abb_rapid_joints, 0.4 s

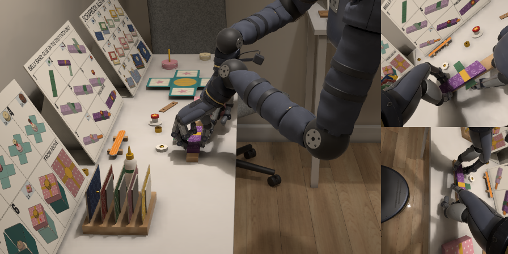R joints 27 46 -60 113 46 -67 0, 381 -159 24, -16 -25 -96, 53 80 -30, 0, tips 33 78 95, 27 145 96, 5 40 64, -10 37 59, -22 38 54. L joints 13 7 -48 101 -12 -79 49, 461 -4 30, 0 -2 -100, -100 2 0, 27, tips 15 -24 124, 23 -66 126, 6 -66 125, -10 -43 56, -22 -42 51. Torso joints 762. Camera 341 1471 740, 8 -91 -41, -100 -7 -3
T_ROB_R: MoveAbsJ [27.3,46.5,-60.0,113.4,45.9,-66.8,0.2], vmax, fine, tool0;
T_ROB_R: g_MoveTo 0.0;
T_ROB_R: Set_thumb [32.8,78.0,94.9];
T_ROB_R: Set_index [26.7,144.7,95.8];
T_ROB_R: Set_middle [5.4,40.1,63.7];
T_ROB_R: Set_ring [-10.1,37.3,58.6];
T_ROB_R: Set_little [-22.2,37.8,54.4];
T_ROB_L: MoveAbsJ [13.5,6.8,-48.1,101.0,-12.1,-79.1,48.8], vmax, fine, tool0;
T_ROB_L: g_MoveTo 27.2;
T_ROB_L: Set_thumb [15.1,-24.1,124.4];
T_ROB_L: Set_index [23.3,-66.5,125.5];
T_ROB_L: Set_middle [6.1,-66.2,125.1];
T_ROB_L: Set_ring [-9.9,-43.1,56.1];
T_ROB_L: Set_little [-21.9,-42.2,50.9];
Set_torso [762.3];

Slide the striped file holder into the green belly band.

T_ROB_R: MoveAbsJ [30.4,46.2,-60.5,109.8,51.7,-65.9,-9.2], vmax, fine, tool0;
T_ROB_R: Set_index [26.7,145.8,94.3];
T_ROB_R: Set_middle [5.4,40.7,63.5];
T_ROB_R: Set_ring [-10.1,37.3,58.5];
T_ROB_R: Set_little [-22.0,37.9,54.4];
T_ROB_L: g_MoveTo 12.6;
T_ROB_L: Set_thumb [15.5,-38.3,121.3];
T_ROB_L: Set_index [22.4,-58.7,123.6];
T_ROB_L: Set_middle [6.2,-58.8,122.3];
T_ROB_L: Set_ring [-10.0,-43.3,56.0];
T_ROB_L: Set_little [-21.6,-42.2,50.8];
